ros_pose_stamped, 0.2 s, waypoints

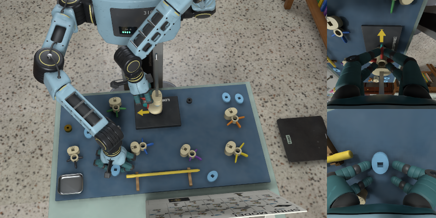R 575 -113 3, 0 0 -100, -21 -98 0, 37, tips 19 -26 112, 19 27 112, -19 27 112, -19 -26 111. L 375 5 124, -1 21 -98, -100 -2 0, 2, tips 19 10 129, 19 -8 128, -19 -16 130, -19 17 130. Base. Camera 1106 1 1219, -53 5 -85, 8 100 1
right_pose: {position: {x: 0.5752, y: -0.1130, z: 0.0034}, orientation: {x: -0.994, y: 0.105, z: -0.001, w: 0.000}}
right_gripper: {position: 0.0371}
right_thumb: {thumb_x: 0.0186, thumb_y: -0.0264, thumb_z: 0.1117}
right_index: {index_x: 0.0186, index_y: 0.0269, index_z: 0.1117}
right_middle: {middle_x: -0.0186, middle_y: 0.0271, middle_z: 0.1116}
right_ring: {ring_x: -0.0186, ring_y: -0.0261, ring_z: 0.1110}
left_pose: {position: {x: 0.3745, y: 0.0053, z: 0.1242}, orientation: {x: -0.710, y: 0.696, z: 0.078, w: 0.074}}
left_gripper: {position: 0.0025}
left_thumb: {thumb_x: 0.0186, thumb_y: 0.0105, thumb_z: 0.1286}
left_index: {index_x: 0.0186, index_y: -0.0082, index_z: 0.1279}
left_middle: {middle_x: -0.0186, middle_y: -0.0156, middle_z: 0.1304}
left_ring: {ring_x: -0.0186, ring_y: 0.0172, ring_z: 0.1305}
base: {forward: 0.0000, left: 0.0000, turn_left: 0.000}

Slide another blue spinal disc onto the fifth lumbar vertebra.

right_pose: {position: {x: 0.5753, y: -0.1126, z: 0.0007}, orientation: {x: -0.994, y: 0.106, z: 0.001, w: 0.002}}
right_gripper: {position: 0.0201}
right_thumb: {thumb_x: 0.0186, thumb_y: -0.0174, thumb_z: 0.1087}
right_index: {index_x: 0.0186, index_y: 0.0187, index_z: 0.1089}
right_middle: {middle_x: -0.0186, middle_y: 0.0186, middle_z: 0.1089}
right_ring: {ring_x: -0.0186, ring_y: -0.0171, ring_z: 0.1094}
left_pose: {position: {x: 0.3749, y: 0.0054, z: 0.1239}, orientation: {x: -0.710, y: 0.696, z: 0.079, w: 0.073}}
left_gripper: {position: 0.0047}
left_thumb: {thumb_x: 0.0186, thumb_y: 0.0125, thumb_z: 0.1286}
left_index: {index_x: 0.0186, index_y: -0.0102, index_z: 0.1279}
left_middle: {middle_x: -0.0186, middle_y: -0.0176, middle_z: 0.1304}
left_ring: {ring_x: -0.0186, ring_y: 0.0192, ring_z: 0.1305}
base: {forward: -0.0001, left: 0.0001, turn_left: 0.001}
